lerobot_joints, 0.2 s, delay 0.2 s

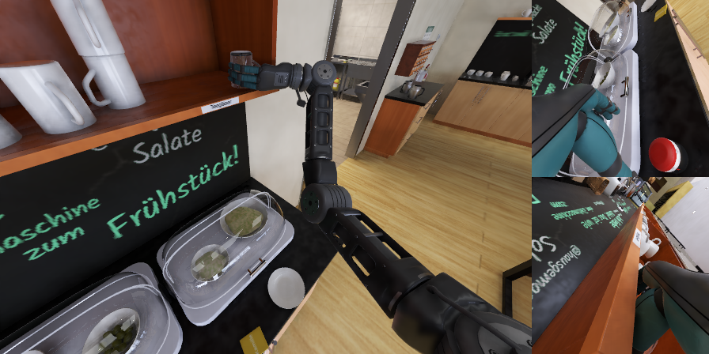R joints 73 23 26 64 71 -89 -140, 693 -442 681, 98 16 13, -17 99 0, 86, tips 15 -4 125, 21 98 125, 4 97 125, -12 98 122. L joints 122 125 -127 109 -73 64 92, 340 535 183, 29 9 -95, -45 89 -5, 96, tips 15 12 123, 21 -106 124, 4 -106 125, -13 -107 122. Torso joints 535. Base. Head -45 41. Camera 220 -60 798, 53 -53 -65, -71 -71 0
{"right_j1.pos": 73.4, "right_j2.pos": 22.7, "right_j3.pos": 25.7, "right_j4.pos": 64.3, "right_j5.pos": 71.3, "right_j6.pos": -89.3, "right_j7.pos": -139.5, "right_grip.pos": 90, "right_thumb_x.pos": 15.0, "right_thumb_y.pos": -3.8, "right_thumb_z.pos": 124.6, "right_index_x.pos": 21.0, "right_index_y.pos": 97.5, "right_index_z.pos": 125.5, "right_middle_x.pos": 4.0, "right_middle_y.pos": 97.5, "right_middle_z.pos": 125.3, "right_ring_x.pos": -12.4, "right_ring_y.pos": 98.0, "right_ring_z.pos": 121.6, "left_j1.pos": 122.4, "left_j2.pos": 124.9, "left_j3.pos": -126.6, "left_j4.pos": 108.9, "left_j5.pos": -72.7, "left_j6.pos": 63.6, "left_j7.pos": 91.6, "left_grip.pos": 100, "left_thumb_x.pos": 15.1, "left_thumb_y.pos": 12.0, "left_thumb_z.pos": 123.1, "left_index_x.pos": 21.1, "left_index_y.pos": -105.7, "left_index_z.pos": 124.2, "left_middle_x.pos": 3.9, "left_middle_y.pos": -106.2, "left_middle_z.pos": 125.3, "left_ring_x.pos": -12.6, "left_ring_y.pos": -106.9, "left_ring_z.pos": 121.5, "t1.pos": 534.9, "forward.pos": 0.0, "left.pos": 0.0, "turn_left.pos": 0.0, "pan.pos": -45.0, "tilt.pos": 40.9}

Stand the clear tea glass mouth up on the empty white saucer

{"right_j1.pos": 73.3, "right_j2.pos": 22.7, "right_j3.pos": 25.8, "right_j4.pos": 64.4, "right_j5.pos": 71.3, "right_j6.pos": -89.3, "right_j7.pos": -139.5, "right_grip.pos": 79, "right_thumb_x.pos": 15.0, "right_thumb_y.pos": 2.0, "right_thumb_z.pos": 124.6, "right_index_x.pos": 21.0, "right_index_y.pos": 91.0, "right_index_z.pos": 125.5, "right_middle_x.pos": 4.1, "right_middle_y.pos": 90.4, "right_middle_z.pos": 125.3, "right_ring_x.pos": -12.4, "right_ring_y.pos": 90.7, "right_ring_z.pos": 121.6, "left_j1.pos": 122.4, "left_j2.pos": 125.0, "left_j3.pos": -126.6, "left_j4.pos": 108.9, "left_j5.pos": -72.7, "left_j6.pos": 63.7, "left_j7.pos": 91.6, "left_grip.pos": 100, "left_thumb_x.pos": 15.0, "left_thumb_y.pos": 11.9, "left_thumb_z.pos": 123.1, "left_index_x.pos": 21.1, "left_index_y.pos": -105.6, "left_index_z.pos": 124.2, "left_middle_x.pos": 3.9, "left_middle_y.pos": -106.2, "left_middle_z.pos": 125.3, "left_ring_x.pos": -12.6, "left_ring_y.pos": -106.9, "left_ring_z.pos": 121.5, "t1.pos": 534.9, "forward.pos": 0.0, "left.pos": 0.2, "turn_left.pos": 0.0, "pan.pos": -44.8, "tilt.pos": 41.0}
